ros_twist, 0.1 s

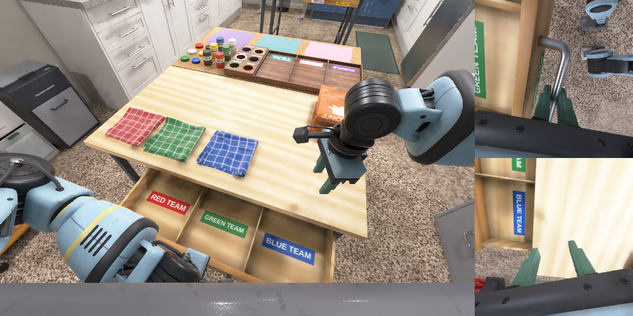R 438 -203 873, 0 0 -100, 100 0 0, 48. L 248 99 704, 11 -4 -99, -93 34 -12, 12. Base. Head 0 53. Camera 200 0 1271, 60 0 -80, 0 -100 0

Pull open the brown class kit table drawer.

right_twist: {linear: {x: 0.000, y: 0.000, z: 0.000}, angular: {x: 0.00, y: 0.00, z: 0.00}}
right_gripper: {position: 0.048}
left_twist: {linear: {x: -0.014, y: 0.005, z: 0.000}, angular: {x: 0.00, y: 0.00, z: 0.00}}
left_gripper: {position: 0.006}
cmd_vel: {linear: {x: 0.000, y: 0.000}, angular: {z: 0.00}}
head: {pan: 0.00, tilt: 0.00}
